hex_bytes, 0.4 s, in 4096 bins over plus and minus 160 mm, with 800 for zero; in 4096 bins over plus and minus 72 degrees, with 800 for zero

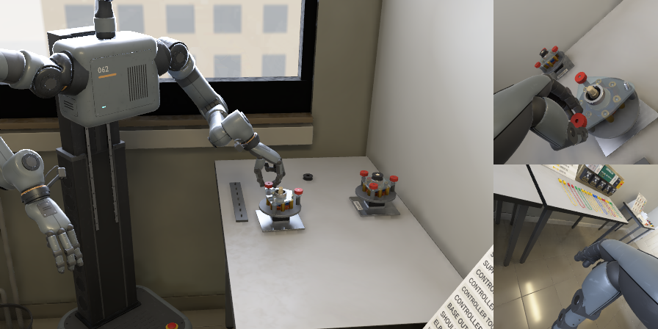R -431 725 1122, 0 100 0, 71 0 -71, 96, tips 17 -13 122, 29 106 123, 6 107 125, -18 107 121. L 81 765 1611, 0 100 0, -100 0 -5, 22, tips 17 -27 124, 25 -65 125, 6 -66 125, -13 -40 67. Base. Camera 883, 1 40 92, 100 -1 0

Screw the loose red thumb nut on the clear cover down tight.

8008008008008008000008008008008008008008008008008008008007FE8007F9800802893F1780B7927E77FD82A7EC80081E7EC8008007DD800800800
